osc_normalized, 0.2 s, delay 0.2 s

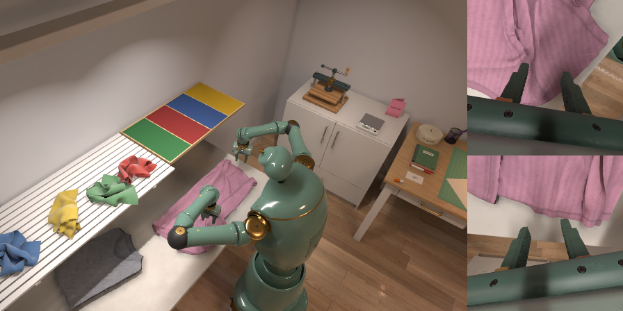R 487 -260 877, -1 0 -100, 94 34 -1, 44. L 370 202 885, 0 0 -100, -97 -25 0, 47. Base. Camera -199 971 2302, 37 -61 -70, -81 -58 8

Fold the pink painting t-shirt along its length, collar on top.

[0.000, 0.000, 0.000, 0.000, 0.000, 0.000, 0.20, -0.002, 0.000, 0.001, 0.000, 0.000, 0.000, 0.15, -0.236, -0.039, -0.002]
